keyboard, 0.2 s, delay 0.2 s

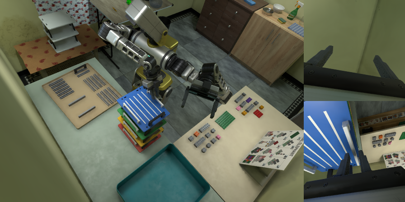R 132 898 678, 27 91 -32, 76 0 65, 24. L 260 616 412, -34 17 -92, 94 0 -35, 110. Base. Camera 1268, 10 81 58, 99 -12 0

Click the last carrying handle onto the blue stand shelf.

R> a39 f1 w15 i1 e3 j1
